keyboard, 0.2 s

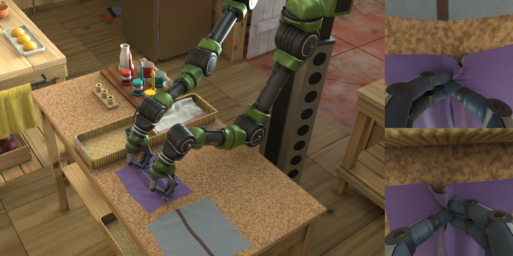R -157 1163 1257, 4 100 1, 79 -3 61, 0, tips 0 -4 141, 12 8 144, -12 7 144. L -60 1163 1122, 3 100 2, -90 4 -44, 0, tips 0 3 141, 12 -7 144, -12 -7 144. Base. Camera 1183, 2 61 79, 100 -3 0

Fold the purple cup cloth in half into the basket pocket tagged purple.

R> d1 r6 thumb 0 1 -1 L> r6 w1
